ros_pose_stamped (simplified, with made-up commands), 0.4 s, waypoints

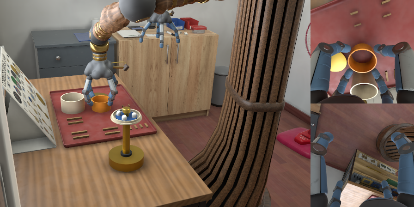R 297 -499 160, 0 0 -100, 0 100 0, 195, tips 0 -110 179, 109 0 179, 0 109 179, -109 0 179. L 611 105 53, 0 0 -100, -70 71 0, 93, tips 0 56 179, 56 0 179, 0 -56 179, -56 0 179. Base. Camera 520 1506 681, -10 -90 -42, -100 9 4
right_pose: {position: {x: 0.2974, y: -0.4994, z: 0.1598}, orientation: {x: 0.000, y: -1.000, z: -0.001, w: 0.001}}
right_gripper: {position: 0.1954}
right_thumb: {thumb_x: 0.0000, thumb_y: -0.1096, thumb_z: 0.1789}
right_index: {index_x: 0.1094, index_y: -0.0001, index_z: 0.1790}
right_middle: {middle_x: 0.0000, middle_y: 0.1094, middle_z: 0.1790}
right_ring: {ring_x: -0.1094, ring_y: -0.0001, ring_z: 0.1790}
left_pose: {position: {x: 0.6111, y: 0.1050, z: 0.0534}, orientation: {x: -0.381, y: 0.925, z: 0.001, w: 0.000}}
left_gripper: {position: 0.0929}
left_thumb: {thumb_x: 0.0000, thumb_y: 0.0565, thumb_z: 0.1790}
left_index: {index_x: 0.0562, index_y: 0.0001, index_z: 0.1789}
left_middle: {middle_x: 0.0003, middle_y: -0.0561, middle_z: 0.1791}
left_ring: {ring_x: -0.0559, ring_y: 0.0001, ring_z: 0.1790}
base: {forward: 0.0000, left: 0.0000, turn_left: 0.000}

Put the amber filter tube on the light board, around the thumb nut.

right_pose: {position: {x: 0.2972, y: -0.4997, z: 0.1597}, orientation: {x: 0.000, y: -1.000, z: -0.001, w: 0.001}}
right_index: {index_x: 0.1093, index_y: -0.0001, index_z: 0.1790}
right_middle: {middle_x: 0.0000, middle_y: 0.1093, middle_z: 0.1790}
right_ring: {ring_x: -0.1093, ring_y: -0.0001, ring_z: 0.1790}
left_pose: {position: {x: 0.6105, y: 0.1055, z: 0.0467}, orientation: {x: -0.380, y: 0.925, z: 0.001, w: 0.002}}
left_gripper: {position: 0.0916}
left_thumb: {thumb_x: 0.0000, thumb_y: 0.0549, thumb_z: 0.1790}
left_index: {index_x: 0.0548, index_y: 0.0001, index_z: 0.1789}
left_middle: {middle_x: 0.0003, middle_y: -0.0547, middle_z: 0.1792}
left_ring: {ring_x: -0.0546, ring_y: 0.0001, ring_z: 0.1790}
base: {forward: 0.0001, left: 0.0000, turn_left: 0.000}
